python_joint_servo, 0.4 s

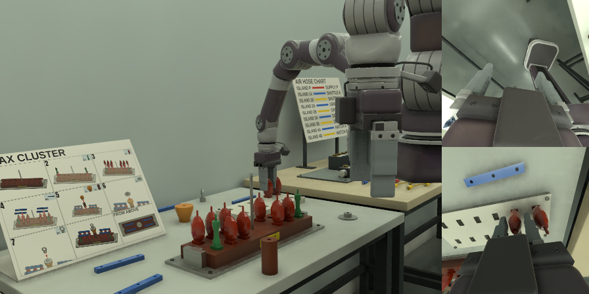R joints 57 53 25 72 1 30 -16, 311 -568 881, 0 0 -100, -66 -75 0, 37. L joints 51 -1 26 119 1 36 -52, 240 408 1093, 1 -1 -100, 0 -100 1, 94. Torso joints 805. Base. Camera 425 1041 1222, 3 -99 -12, -100 -3 -3
right.servo_j([0.989, 0.924, 0.437, 1.257, 0.009, 0.526, -0.273])
right.gripper.move(0.037)
left.servo_j([0.895, -0.011, 0.449, 2.076, 0.018, 0.628, -0.910])
left.gripper.move(0.094)
torso.move(0.805)
base.move(0.000, 0.000, 0.000)

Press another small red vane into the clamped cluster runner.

right.servo_j([0.987, 0.920, 0.440, 1.263, 0.008, 0.521, -0.271])
right.gripper.move(0.000)
